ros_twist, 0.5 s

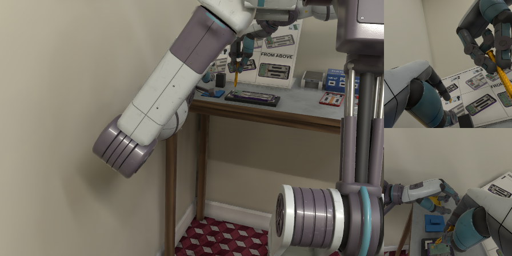R 590 254 939, 0 12 -99, 64 76 9, 0, tips 21 50 153, 25 67 154, 9 56 79. L 673 355 903, 88 -31 -36, -41 -10 -91, 12, tips 22 -35 154, 23 -82 155, 9 -54 92. Base. Camera -817 214 1254, 92 13 -37, 15 -99 3

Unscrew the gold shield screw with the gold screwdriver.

right_twist: {linear: {x: 0.001, y: 0.001, z: 0.006}, angular: {x: 0.00, y: 0.00, z: 0.05}}
right_gripper: {position: 0.000}
right_thumb: {thumb_x: 0.000, thumb_y: 0.000, thumb_z: 0.000}
right_index: {index_x: 0.000, index_y: 0.000, index_z: 0.000}
right_middle: {middle_x: 0.000, middle_y: 0.000, middle_z: 0.000}
left_twist: {linear: {x: 0.000, y: 0.000, z: 0.000}, angular: {x: 0.00, y: 0.00, z: 0.00}}
left_gripper: {position: 0.013}
left_thumb: {thumb_x: 0.000, thumb_y: 0.000, thumb_z: 0.000}
left_index: {index_x: 0.000, index_y: 0.000, index_z: 0.000}
left_middle: {middle_x: 0.000, middle_y: 0.000, middle_z: 0.000}
cmd_vel: {linear: {x: 0.000, y: 0.000}, angular: {z: 0.000}}
